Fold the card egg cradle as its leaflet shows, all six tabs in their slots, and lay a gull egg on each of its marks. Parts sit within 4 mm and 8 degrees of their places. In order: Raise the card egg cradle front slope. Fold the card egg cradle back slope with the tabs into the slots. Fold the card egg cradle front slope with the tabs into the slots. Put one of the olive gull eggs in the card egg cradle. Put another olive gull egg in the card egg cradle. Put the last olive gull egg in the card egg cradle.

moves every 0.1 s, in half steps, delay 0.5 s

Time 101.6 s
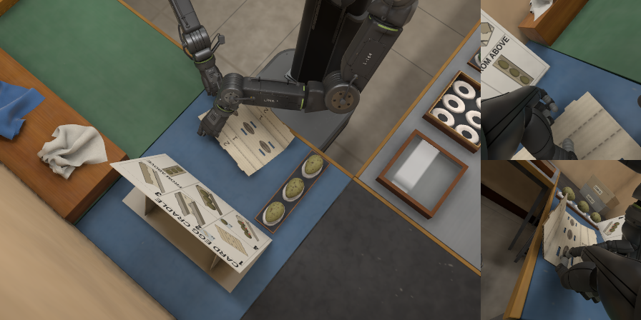C572 R486858424501600499549498413000t528566579i524594601m505534554r492532549l482531546e448776502 L483855392513599510576483563030t513490591i513431592m505464562r492466555l482467550e571803397

Ri500495502
hold
Ri500494502
hold
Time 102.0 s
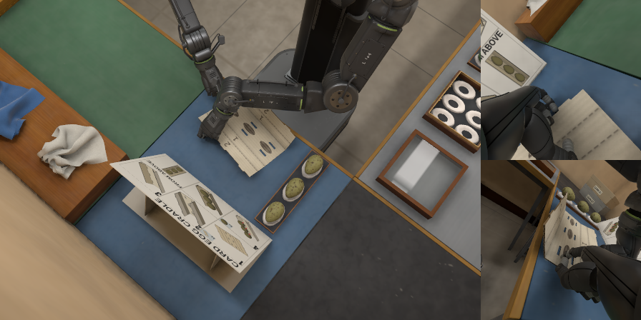C572 R486858424501600499549498413000t528566579i524595601m505534554r492532549l482531546e448776502 L482858391514599510576483563030t513490591i513431592m505464562r492466555l482467550e570803398

L506500502
L510502506
R500508502i499494502 L516502511
L517502513
Ri499493502 L516498511
Ri499492502 L512494509
Ri499492503 L510488506
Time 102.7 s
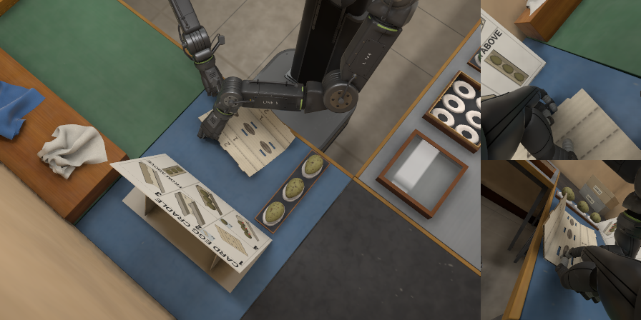C572 R486858424501600498549498413000t528566579i524594601m505534554r492532549l482531546e448776502 L483858392513599510576483563030t513490591i513431592m505464562r492466555l482467550e571803398

Ri499492503 L510486506i500501499
L510482506
Ri498491503 L512482507500500502500
L512480507498500504500e513498489
